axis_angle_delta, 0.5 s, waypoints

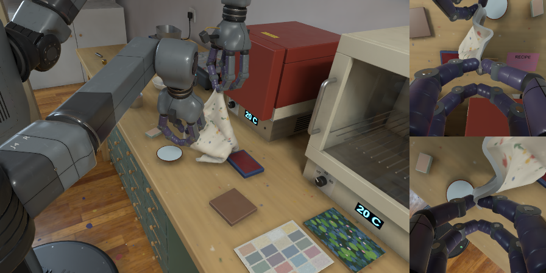R 473 266 118, -8 34 -94, 99 -6 -11, 0, tips 21 -10 174, 22 8 172, -22 6 172, -22 -7 172. L 560 374 237, -4 -4 -100, -71 70 0, 0, tips 21 12 174, 22 -7 172, -22 -7 171, -22 6 171. Camera 694 -369 568, -20 81 -56, 96 27 5

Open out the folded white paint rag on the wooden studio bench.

right position: -3.6 -2.0 6.0; rotation: -0.46 0.12 -0.88 18.7; thumb: 0.1 2.3 -1.2; index: 0.0 -3.1 -1.8; middle: 0.0 -3.1 -1.8; ring: 0.0 3.0 -1.8
left position: -0.3 0.3 0.6; rotation: 0.23 0.68 0.70 0.1; thumb: 0.1 -2.3 -1.3; index: 0.0 3.0 -1.9; middle: 0.0 2.9 -1.7; ring: 0.0 -2.9 -1.7
